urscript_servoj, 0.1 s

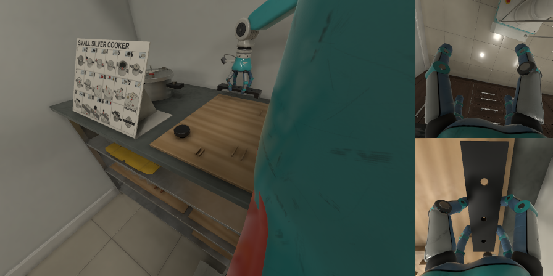R joints 21 93 -49 69 106 -64 115, 319 -712 80, 1 0 -100, -72 -69 0, 68, tips 0 -40 123, 41 0 123, 0 41 123, -41 0 123. L joints 61 81 -70 139 -98 79 -48, 301 298 151, 0 0 -100, -50 -87 0, 126, tips 0 73 123, 73 0 123, 0 -73 123, -73 0 123. Torso joints 506. Base. Head -60 38. Camera 119 -75 292, 39 -68 -62, -87 -50 0
servoj([0.3643, 1.6274, -0.8584, 1.2006, 1.8471, -1.1122, 2.0094]) # right
rq_move(118) # right
set_thumb([0.000, -0.040, 0.123]) # right
set_index([0.041, 0.000, 0.123]) # right
set_middle([0.000, 0.041, 0.123]) # right
set_ring([-0.041, 0.000, 0.123]) # right
servoj([1.0707, 1.4164, -1.2232, 2.4255, -1.7109, 1.3733, -0.8350]) # left
rq_move(0) # left
set_thumb([0.000, 0.073, 0.123]) # left
set_index([0.073, 0.000, 0.123]) # left
set_middle([0.000, -0.073, 0.123]) # left
set_ring([-0.073, 0.000, 0.123]) # left
set_torso([0.506])
set_base([0.000, 0.000, 0.0000])
set_head([-1.0463, 0.6624])

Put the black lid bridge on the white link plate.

servoj([0.3720, 1.6664, -0.8473, 1.2532, 1.8512, -1.1323, 2.0373]) # right
rq_move(148) # right
set_thumb([0.000, -0.025, 0.119]) # right
set_index([0.017, 0.000, 0.117]) # right
set_middle([0.000, 0.017, 0.117]) # right
set_ring([-0.017, 0.000, 0.117]) # right
set_head([-1.0435, 0.6627])
